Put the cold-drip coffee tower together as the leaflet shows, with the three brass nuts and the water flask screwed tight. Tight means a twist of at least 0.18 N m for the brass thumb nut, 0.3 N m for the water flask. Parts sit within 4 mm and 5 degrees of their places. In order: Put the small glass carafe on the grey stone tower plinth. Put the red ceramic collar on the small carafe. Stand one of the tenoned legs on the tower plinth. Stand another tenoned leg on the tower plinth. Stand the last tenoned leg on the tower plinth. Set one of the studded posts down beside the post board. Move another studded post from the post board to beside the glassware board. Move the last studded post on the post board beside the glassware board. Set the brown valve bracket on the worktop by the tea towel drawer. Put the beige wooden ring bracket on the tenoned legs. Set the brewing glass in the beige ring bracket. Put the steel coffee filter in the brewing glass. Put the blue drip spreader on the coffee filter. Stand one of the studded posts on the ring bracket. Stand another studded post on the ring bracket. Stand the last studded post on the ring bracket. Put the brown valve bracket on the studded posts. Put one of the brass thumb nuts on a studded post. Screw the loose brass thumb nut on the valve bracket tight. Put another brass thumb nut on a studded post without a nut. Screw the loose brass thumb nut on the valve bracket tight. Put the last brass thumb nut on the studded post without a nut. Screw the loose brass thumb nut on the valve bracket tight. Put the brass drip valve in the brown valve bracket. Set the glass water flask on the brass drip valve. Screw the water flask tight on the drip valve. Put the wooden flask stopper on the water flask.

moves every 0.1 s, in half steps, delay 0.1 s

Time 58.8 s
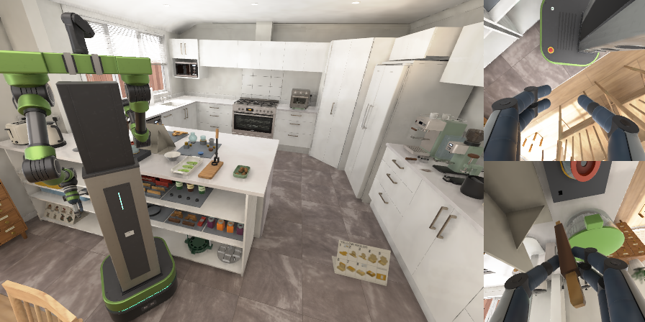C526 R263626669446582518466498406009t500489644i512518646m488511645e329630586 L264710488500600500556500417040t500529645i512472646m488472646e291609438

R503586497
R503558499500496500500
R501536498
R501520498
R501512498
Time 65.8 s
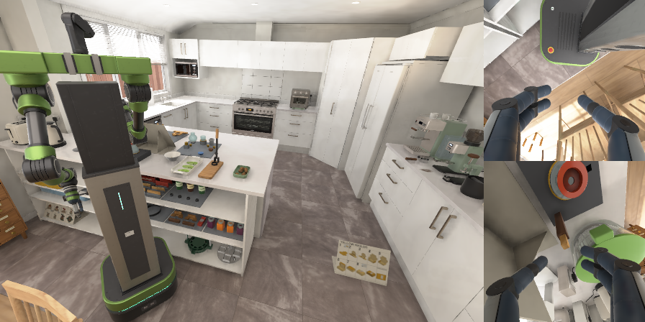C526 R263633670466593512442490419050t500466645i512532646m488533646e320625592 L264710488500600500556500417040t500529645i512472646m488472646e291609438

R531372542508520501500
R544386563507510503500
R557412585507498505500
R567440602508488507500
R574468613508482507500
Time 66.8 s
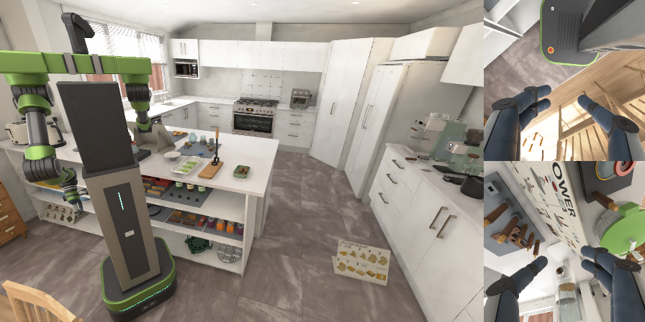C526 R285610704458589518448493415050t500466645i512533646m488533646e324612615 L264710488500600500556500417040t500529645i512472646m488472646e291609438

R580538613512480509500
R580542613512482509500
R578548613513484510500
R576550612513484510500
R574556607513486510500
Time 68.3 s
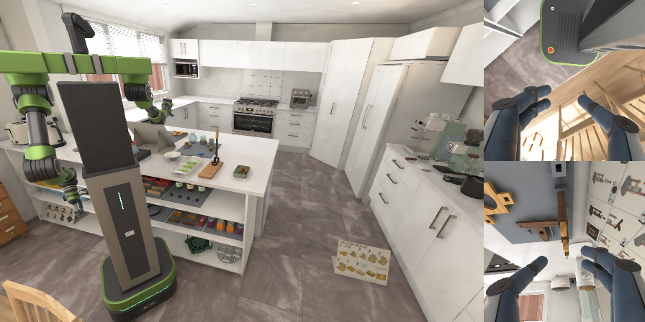C526 R312631745443580520467500405050t500466645i512533646m488533646e344600632 L264710488500600499556500417040t500529645i512472646m488472646e291609438

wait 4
R500496496
hold
hold
hold
R497518497500496500500
R495540496500492500500
R498562495500492500500
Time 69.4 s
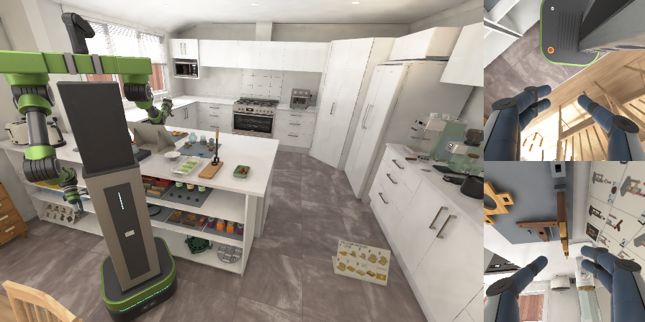C526 R312632745443580520468500405050t500466645i512533646m488533646e344600632 L264710488500600499556500417040t500529645i512472646m488472646e291609438

R500570494
R502574494
R501572496
R501570496
R501566496
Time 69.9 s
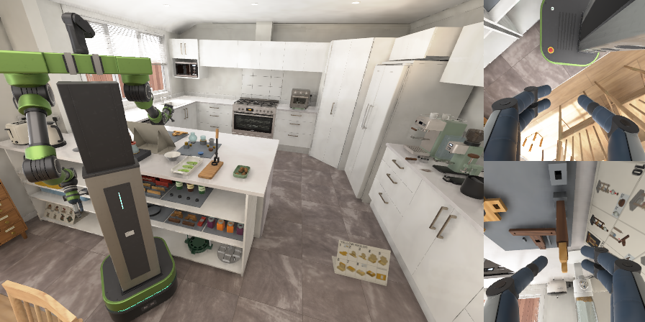C526 R311645744442580517471500404050t500466645i512533646m488533646e344601631 L264710488500600499556500417040t500529645i512472646m488472646e291609438

R500558496
R500548496
R499530497
hold
hold
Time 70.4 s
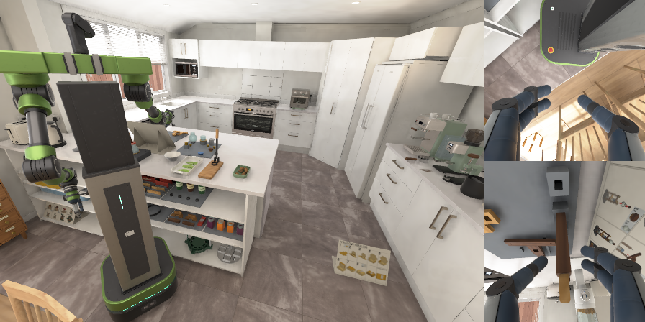C526 R311657744442580517471500404050t500466645i512533646m488533646e344600632 L264710488500600499556500417040t500529645i512472646m488472646e291609438

Rt500504500i500496500m500496500
Rt500505500i500495500m500495500
Rt500505500
Rt500505500i500495500m500495500
Rt500505500i500495500m500495500
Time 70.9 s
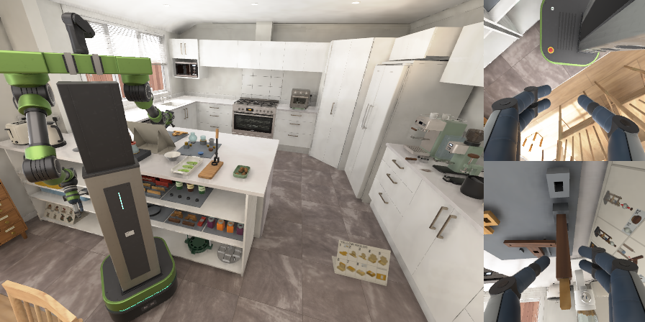C526 R311657744443580517471500404042t500470646i512529646m488529646e344600632 L264710488500600499556500417040t500529645i512472646m488472646e291609438

Rt500505500i500495500m500495500
Rt500505500i500495500m500495500
Rt500505500i500495500m500496500
Rt500505500i500496500m500496500
Rt500505500i500496500m500496500
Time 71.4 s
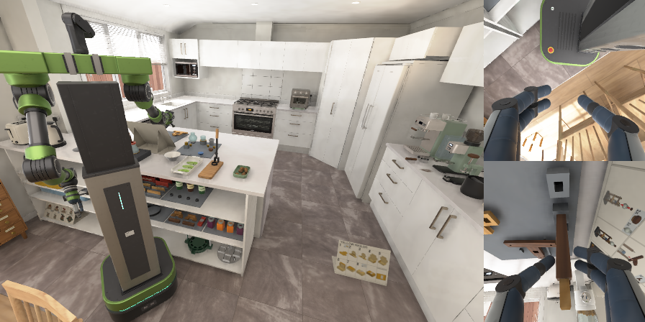C526 R311658744443580517471500404027t500478645i512521646m488522646e344600632 L264710488500600499556500417040t500529645i512472646m488472646e291609438

Rt500505500i500496500m500496500
Rt500505500i500496500m500496500
Rt500503500i500495500m500496500
Ri500499500m500499500
Rt500507497i500496498m500496498
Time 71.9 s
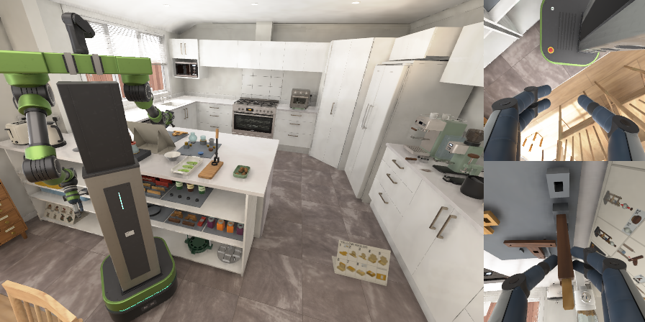C526 R311657744443580517471500404017t500483646i512517647m488517647e344600632 L264710488500600499556500417040t500529645i512472646m488472646e291609438

Rt500512495i500492497m500492497
Rt500514494i500489496m500490496
hold
Ri500489496m500489497
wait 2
R500484496
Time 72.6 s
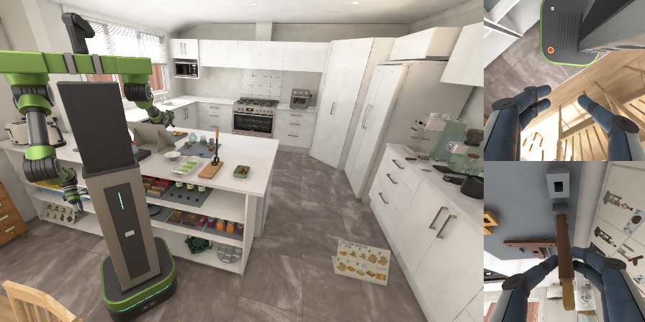C526 R311658744443580517471500404015t500485645i512517646m488517646e344600632 L264710488500600499556500417040t500529645i512472646m488472646e291609438

R501472496
R501454496
R503444497
R503442499
R501450498
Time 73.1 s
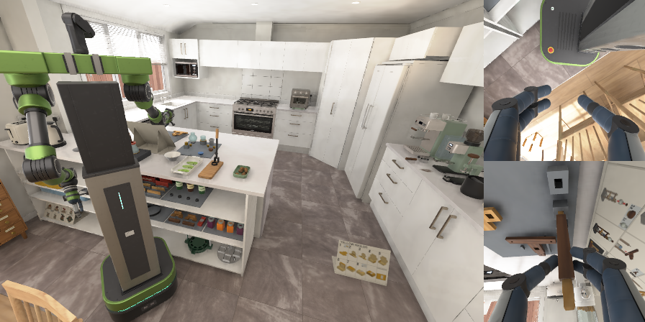C526 R312652744443580517471500404015t500485645i512517646m488516647e344601631 L264710488500600499556500417040t500529645i512472646m488472646e291609438

R499466497
hold
hold
hold
hold
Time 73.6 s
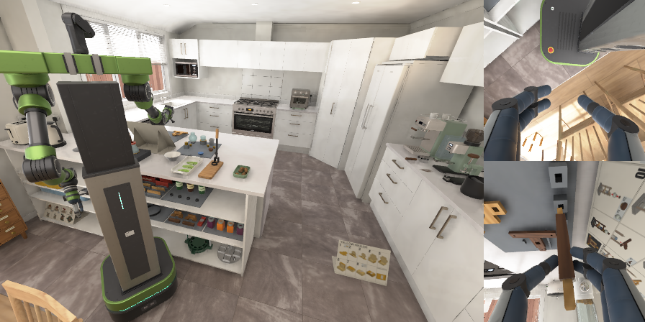C526 R312646744443580517471500404015t500485645i512517646m488517647e344601631 L264710488500600499556500417040t500529645i512472646m488472646e291609438

R508470486500496500500
R517444472500490500500
R536428447500484500500
R550428427500478500500
R550434423499478502500
R544442431499480502500
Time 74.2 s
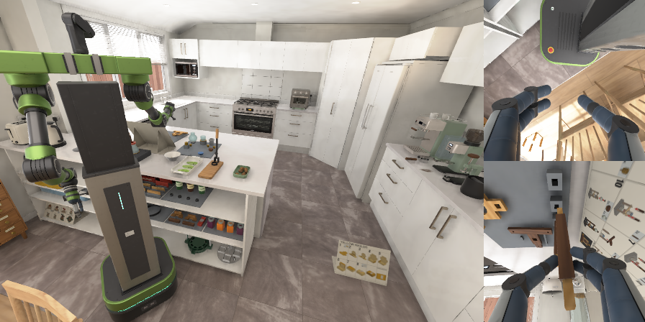C526 R316638738442580514477500403015t500485645i512517646m488517647e347605628 L264710488500600499556500417040t500529645i512472646m488472646e291609438

R527460455
R514476475500492500500
hold
hold
hold
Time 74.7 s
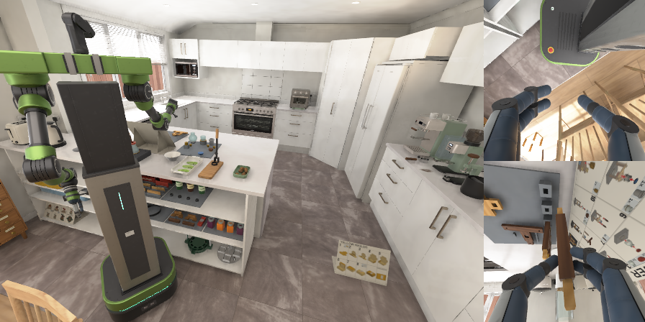C526 R321630730440580509486500401015t500485645i512517646m488517647e351609624 L264710488500600499556500417040t500529645i512472646m488472646e291609438

hold
B503503498
B511511492
B522521484
Ri500489496m500489495 B533531477
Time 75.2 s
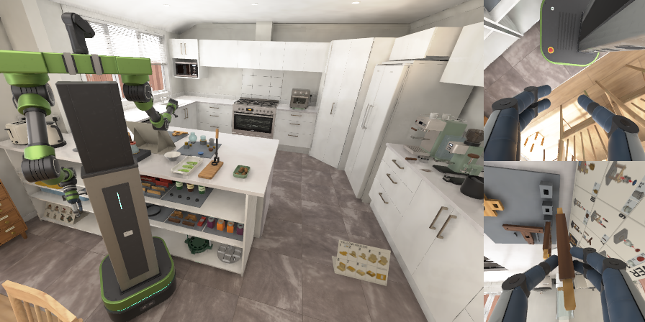C526 R322630730440579510484500401015t500485645i512517646m488517647e349609624 L261709489499600500554500416040t500529645i512472646m488472646e288609439

B540538472
B543541470
B541538472
B534532476
B524523482
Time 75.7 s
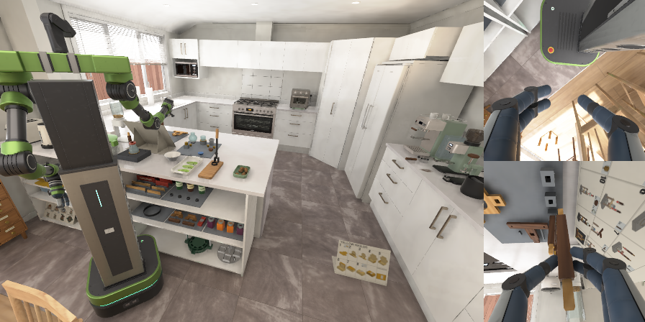C526 R313630736442580515475500403015t500485645i512517646m488516646e334609627 L230710502500600499546499411040t500529645i512472646m488472646e256609449

R516498493 B512512490
hold
hold
hold
hold
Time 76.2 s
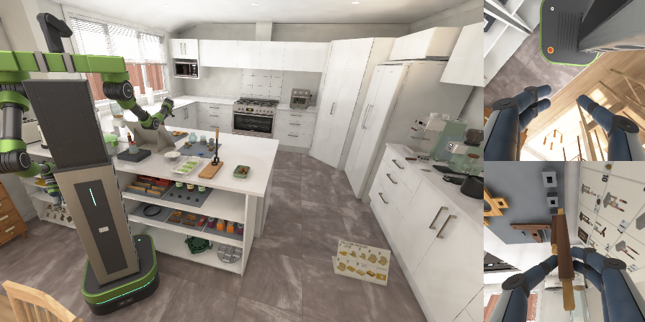C526 R316630736442580517473500404015t500485645i512517646m488516646e330609628 L226709504500600500544500410040t500529645i512472646m488472646e245608452

hold
hold
hold
hold
hold
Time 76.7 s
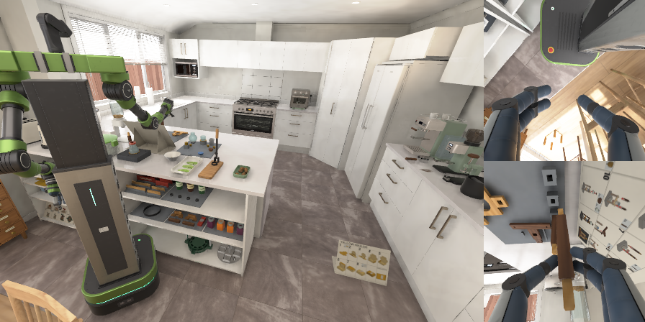C526 R314631737442580516473500404015t500485645i512517646m488516646e329609628 L225710505500600499544500410040t500529645i512472646m488472646e245609452

hold
hold
hold
hold
R486470486
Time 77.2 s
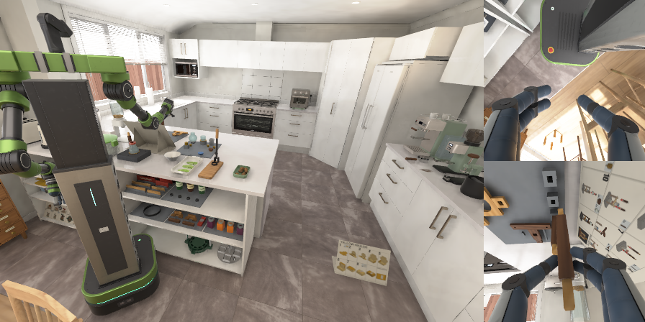C526 R315631737442580517473500404015t500485645i512517646m488516646e329609628 L225710505500600500544500410040t500529645i512472646m488472646e245609452

R475442475
R464410460500502500500
R458394449
R451384440497504501500
R447382432497506501500
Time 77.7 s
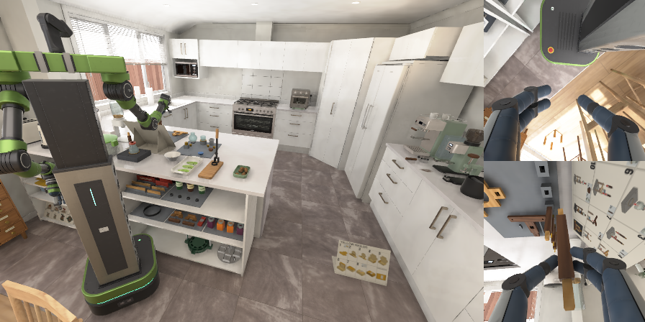C526 R310618731442580517472500404015t500485645i512517646m488516646e328610627 L225710505500600499544500410040t500529645i512472646m488472646e245609452

R443384426499506502500
R444388420499506502500
R444394413499506502500
R442400406499506502500
R443410398501506503500
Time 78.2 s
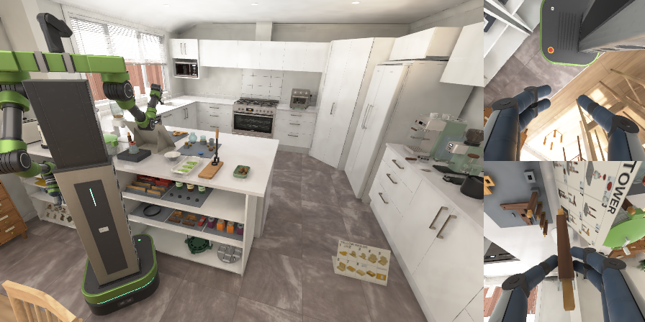C526 R299596717442579520467500405015t500485645i512517646m488516646e323611627 L225710505500600499544500410040t500529645i512472646m488472646e245609452

R445422390501506503500
R446434380
R449448372500504504500
R453468368
R461492364
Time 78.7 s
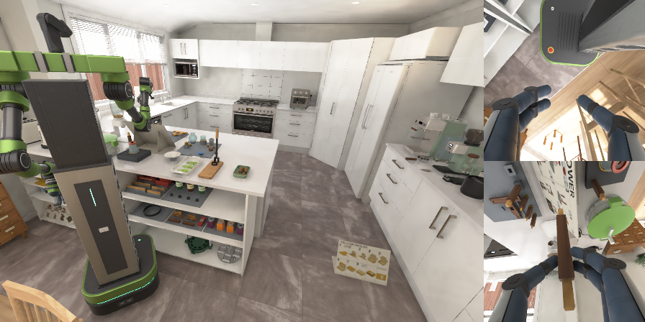C526 R288583696442578523463501407015t500485645i512517646m488516646e317613624 L225710505500600499544500410040t500529645i512472646m488472646e245609452

R473524367499498504500
R486552372499496504500
R504580386499494504500
R519598402497492501500
R533612421497490501500
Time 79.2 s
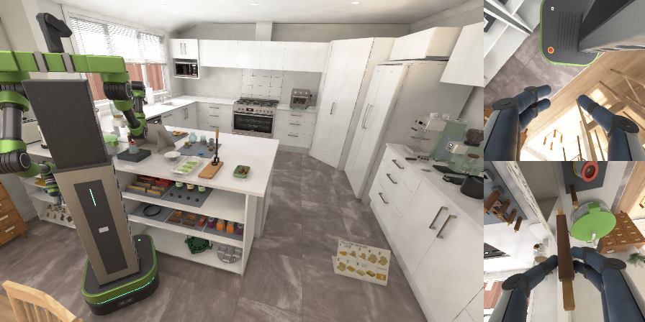C526 R284590672440577523464500407015t500485645i512517646m488516646e315624609 L225710505500600500544500410040t500529645i512472646m488472646e245609452

R539622438497490501500
R542628452498490499500
R543632463498492499500t500512496i500488496
R543634474497492497500
R540636481497492497500
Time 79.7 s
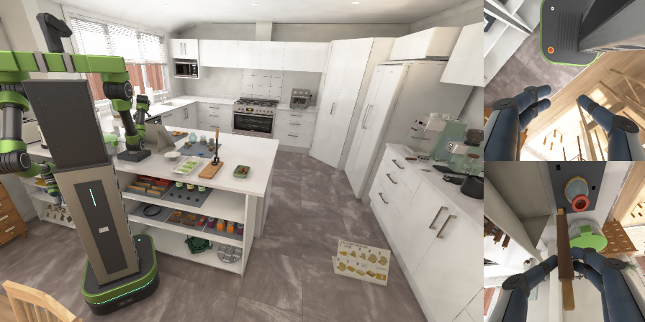C526 R292614661439577518470499404015t500484645i512517646m488516646e319635580 L225710505500600500544500410040t500529645i512472646m488472646e245609452

R535632488498494495500
R529624492498494495500
R522604494
R512580496
R508554497499498497500
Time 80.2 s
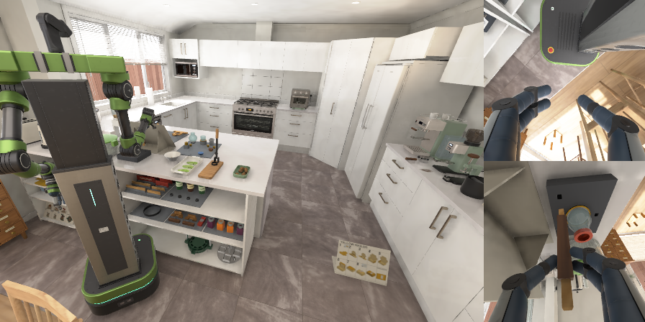C526 R298638659440579514475497403015t500484645i512516646m488516646e319636561 L225710505500600500544500410040t500529645i512472646m488472646e245609452

R503534497
R503518499
R501510498501500498500
hold
R500502500
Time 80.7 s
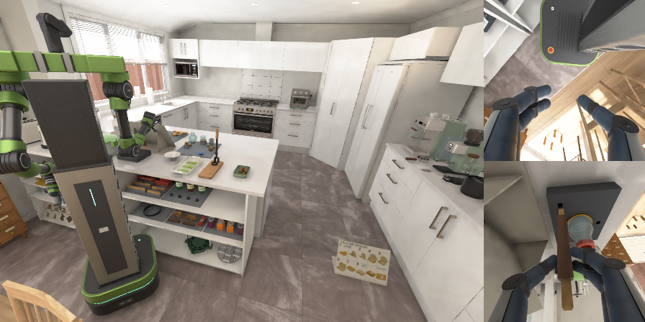C526 R299644659441580513475497403015t500484645i512516646m488516646e319636557 L225710505500600500544500410040t500529645i512472646m488472646e245609452

hold
hold
R500500500
hold
R499502502
R501502503
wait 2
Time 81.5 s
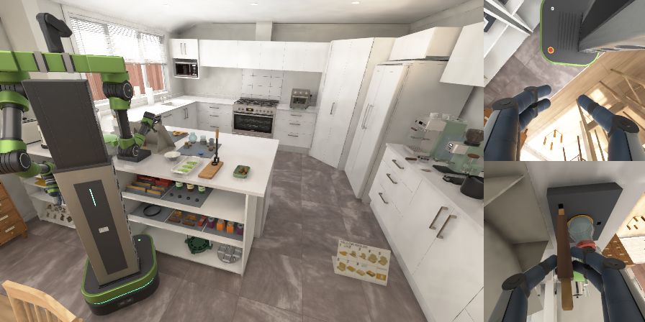C526 R299644659441580513475498403015t500484645i512516646m488516646e319636557 L225710505500600500544500410040t500529645i512472646m488472646e245609452

R500500500
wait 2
R498510495501502498500
R496518494503504497500
R497524492
R498522495
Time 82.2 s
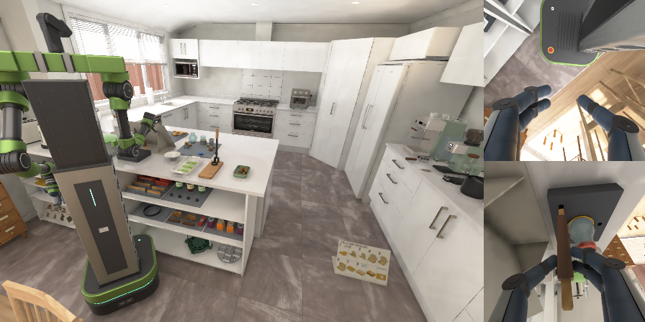C526 R299646659442580514474498403015t500484645i512516646m488516646e318636556 L225710505500600500544500410040t500529645i512472646m488472646e245609452

R497520497501502498500
R498518499t500513495m500490497
R498512499
hold
hold
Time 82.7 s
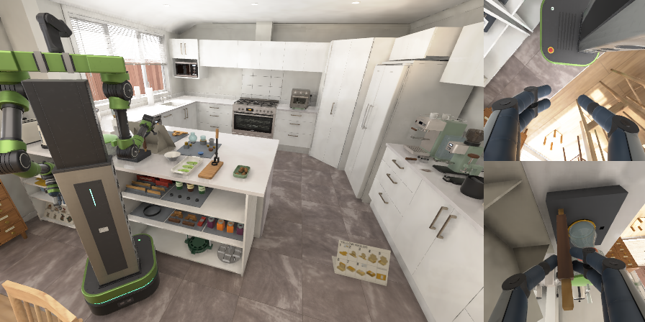C526 R298650658443581515473499404015t500484645i512516646m488516646e318636553 L225710504500600500544500410040t500529645i512472646m488472646e245609452

hold
R500512500
R500524500
R502532501
R502532501
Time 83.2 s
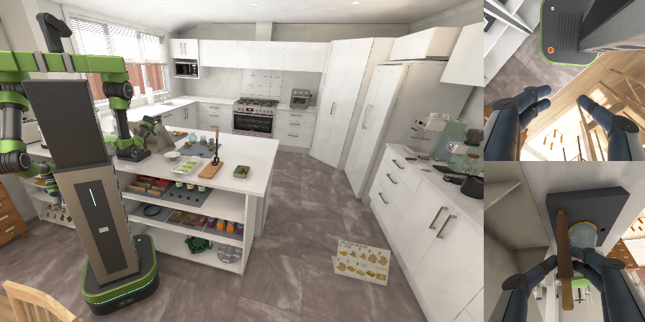C526 R298652658443581515473499404015t500484645i512516646m488516646e318636552 L225710504500600500544500410040t500529645i512472646m488472646e245609452

R503528499
R501522498
R501514498
hold
hold
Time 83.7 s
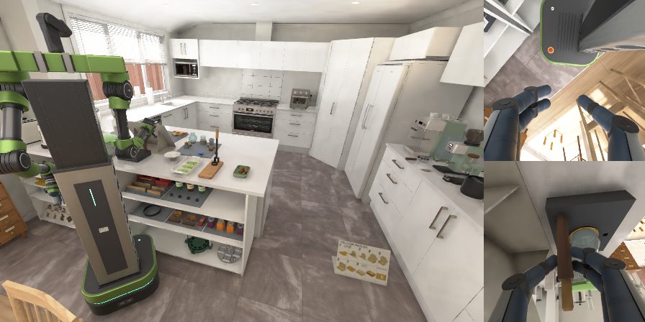C526 R298656658443581516473500404015t500484645i512516646m488516646e318636550 L225710504500600500544500410040t500529645i512472646m488472646e245609452

hold
Rt500507498i500494498m500495499
Rt500499500i500499500m500499500
Rt500498500i500501500m500501500
Rt500498500i500503500m500503500
Rt500497500i500504500m500504500
Rt500492500i500508500m500508500
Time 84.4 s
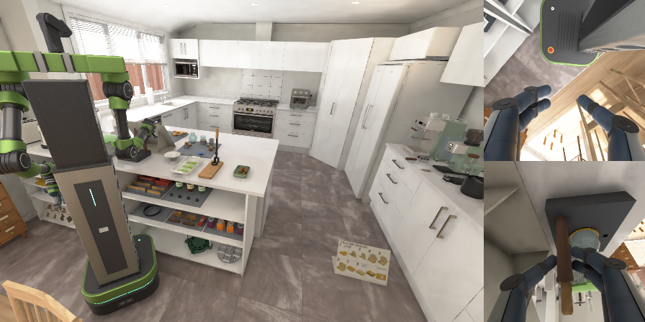C526 R299657658443581515473499404019t500481646i512518646m488518646e318636550 L225710505500600500544500410040t500529645i512472646m488472646e245609452

Rt500488500i500511500m500511500
hold
hold
hold
hold
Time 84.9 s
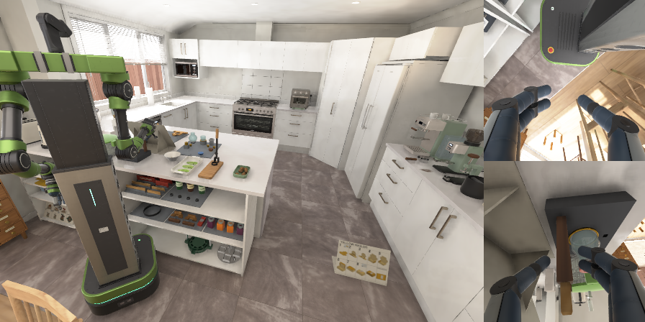C526 R298657658443581515473499404043t500469646i512529646m488529646e318636550 L225710504500600500544500410040t500529645i512472646m488472646e245609452

hold
R500484500
R498454499
R498422499
R497398501
R497384501500502500500t500497500i500503500m500503500
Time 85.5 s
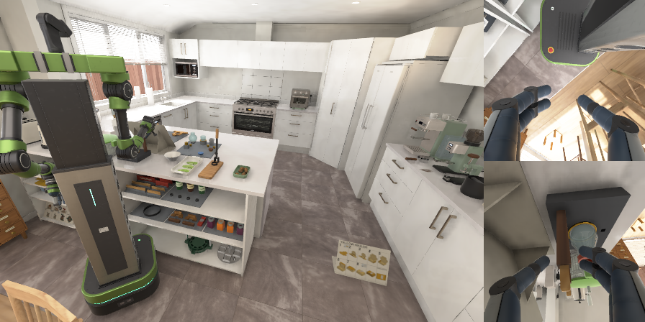C526 R298650658443581516473500404044t500469646i512530646m488530646e318636552 L225710504500600500544500410040t500529645i512472646m488472646e245609452

R497372503500508500500
R494366509500514500500
R493362519501518498500
R491368539500518500500
R490380565498516499500
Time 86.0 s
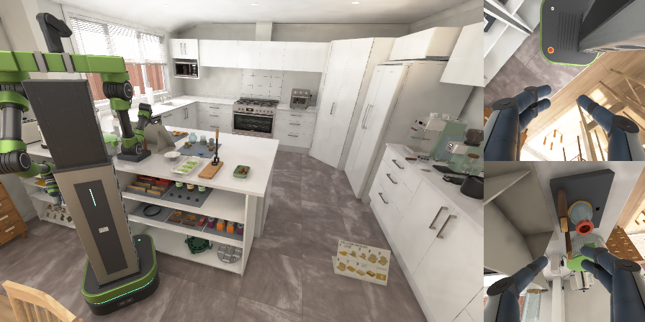C526 R298625660445581520466500406049t500466646i512533646m488532646e319636565 L225710504500600500544500410040t500529645i512472646m488472646e245609452

R489406593497512501500
R490434617
R493464633497504501500
R496486640497500501500
R497502643497500501500
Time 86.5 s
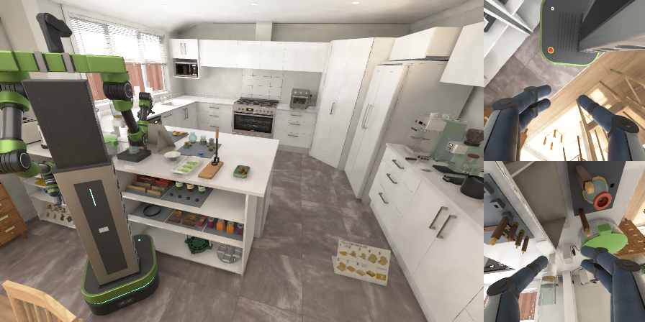C526 R296610680446581522460499408049t500466646i512533646m488533646e319631594 L225710505500600500544500410040t500529645i512472646m488472646e245609452

R497514643499498502500
R497524643
R496532640501498503500
R497536639
R500540636502498501500
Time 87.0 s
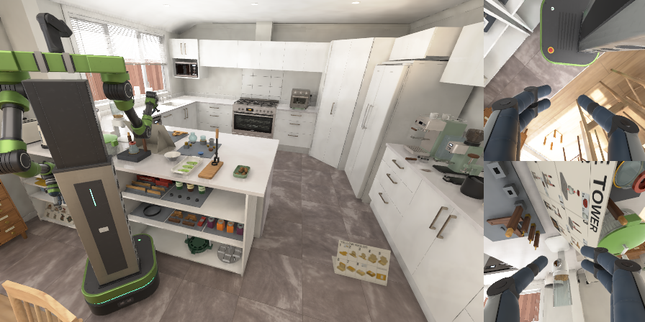C526 R295613708444581520462496408049t500466646i512533646m488533646e319622612 L225710505500600500544500410040t500529645i512472646m488472646e245609452

R504542633504498501500
R507546630504496500500
R508550626506496500500
R510556622507496498500
R509558602507496498500
